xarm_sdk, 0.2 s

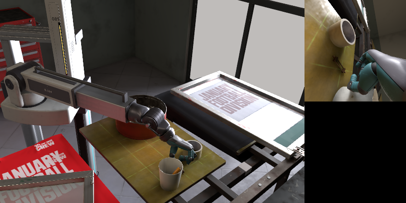R 387 789 44, 48 13 -86, -25 97 1, 10, tips 17 27 104, 17 68 105, 6 36 87, -8 32 78, -18 32 70. Camera 1261 740 896, -84 -8 -54, -11 99 2
arm.set_servo_cartesian([386.8, 789.3, 43.7, 179.6, 30.1, -165.4])
arm.set_gripper_position(89)
arm.move_thumb(17.1, 27.2, 104.0)
arm.move_index(17.5, 68.0, 105.3)
arm.move_middle(6.5, 35.9, 87.1)
arm.move_ring(-8.3, 31.7, 78.5)
arm.move_little(-18.0, 32.4, 70.5)

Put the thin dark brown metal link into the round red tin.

arm.set_servo_cartesian([387.3, 788.7, 18.9, 179.6, 30.1, -165.5])
arm.set_gripper_position(90)
arm.move_thumb(17.1, 26.6, 104.2)
arm.move_index(17.3, 68.0, 105.3)
arm.move_middle(6.5, 36.0, 87.4)
arm.move_ring(-8.3, 31.5, 78.0)
arm.move_little(-17.5, 32.7, 71.0)
